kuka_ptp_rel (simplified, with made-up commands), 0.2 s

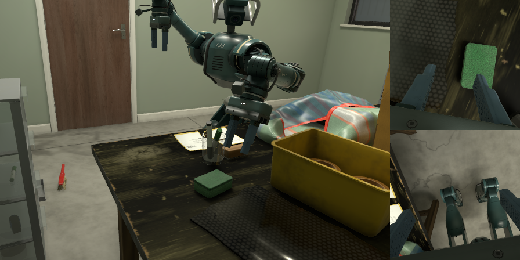R joints 130 3 -98 72 -51 98 -112, 414 41 314, 0 0 -100, 0 -100 0, 110. L joints 76 77 -56 53 77 -79 -17, 465 710 140, 38 16 -91, 19 -98 -9, 50. Torso joints 258. Camera 905 1284 450, -45 -82 -36, -88 46 5

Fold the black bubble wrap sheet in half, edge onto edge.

R: PTP_REL {A1 -0.04, A2 -0.01, A3 -0.03, A4 0.04, A5 -0.02, A6 -0.06, A7 0.02}
L: PTP_REL {A1 -0.05, A2 -3.98, A3 -1.39, A4 -8.76, A5 -1.24, A6 4.59, A7 2.28}
